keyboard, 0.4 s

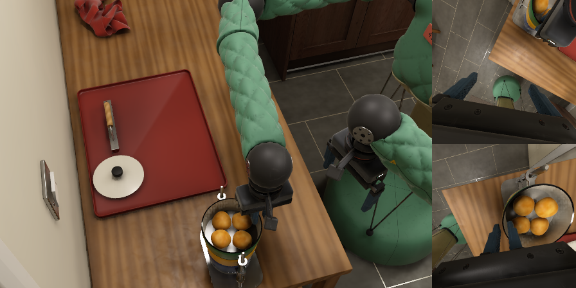R 99 988 521, -1 100 0, -96 -1 -28, 16. L 269 865 532, 0 100 0, -52 0 86, 110. Camera 1153, 0 81 59, 100 0 0

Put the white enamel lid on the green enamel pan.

R> a4 r37 w8
